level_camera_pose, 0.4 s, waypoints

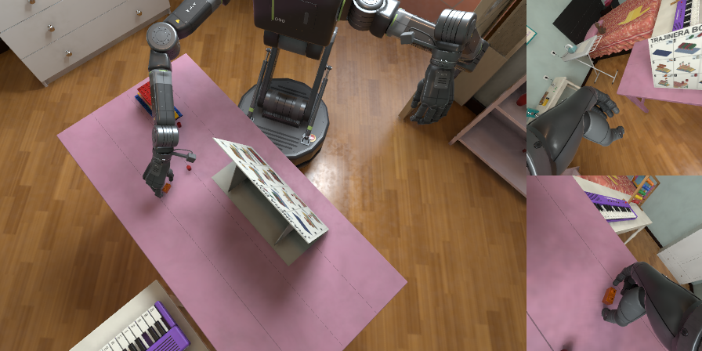R -316 1200 426, 0 100 0, -44 0 -90, 33, tips 15 14 124, 15 80 125, 6 44 74, -10 40 66, -22 39 60. L 431 815 512, 0 100 0, 8 0 100, 26, tips 15 -26 124, 21 -67 126, 4 -67 125, -12 -68 122, -28 -70 109. Base. Camera 1223, 2 93 37, 100 -3 0
R421800356500600500456500410033t500500500i500500500m500500500r500500500l500500500 L608704378500600500508500600026t500500500i500500500m500500500r500500500l500500500 B500500500

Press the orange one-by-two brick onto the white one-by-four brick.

R421800356500600500456500410022t500508500i500493500r499500500 Lr500499500
